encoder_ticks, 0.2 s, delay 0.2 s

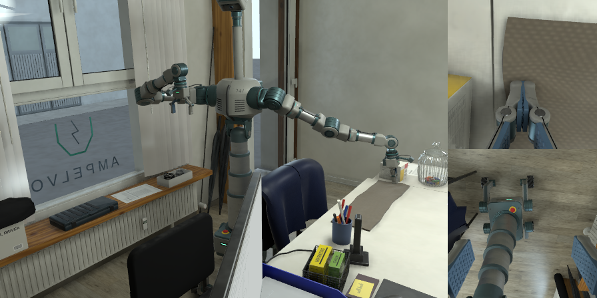R joints 94 36 -61 119 -72 115 -93, 361 -130 1174, 0 0 -100, 0 -100 0, 96. L joints 141 135 -80 30 37 -72 -23, -208 832 762, 2 17 -99, 99 -14 -1, 0. Torso joints 390. Base. Camera 1949 1033 1539, -83 -48 -27, -49 87 -4
3121,2459,1355,3398,1231,3360,992,96,3654,3587,1135,2390,2469,1229,1787,0,390,0,0,2048

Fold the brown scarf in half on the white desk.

3121,2460,1355,3398,1231,3360,992,96,3650,3624,1130,2524,2461,1135,1845,13,390,0,0,2048
